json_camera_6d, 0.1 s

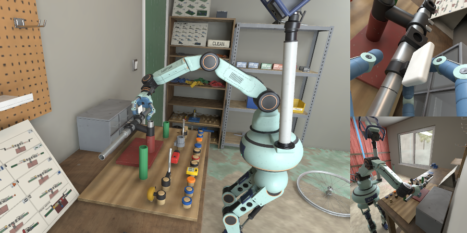R -181 -1 1102, -16 76 -63, -99 -15 7, 54, tips 0 -48 146, 22 16 144, -26 14 146. Base. Camera 1410, 5 -94 -34
{"arm": {"position": [-0.181, -0.001, 1.102], "rotation": [0.041, -0.633, -0.773, -0.987, -0.146, 0.067], "gripper": 0.054, "thumb": [0.000, -0.048, 0.146], "index": [0.022, 0.016, 0.144], "middle": [-0.026, 0.014, 0.146]}, "base": [0.000, 0.000, 0.000]}

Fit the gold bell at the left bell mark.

{"arm": {"position": [-0.181, -0.004, 1.104], "rotation": [0.042, -0.632, -0.774, -0.987, -0.146, 0.066], "gripper": 0.069, "thumb": [0.000, -0.044, 0.147], "index": [0.035, 0.021, 0.146], "middle": [-0.036, 0.020, 0.146]}, "base": [0.000, 0.000, -0.001]}
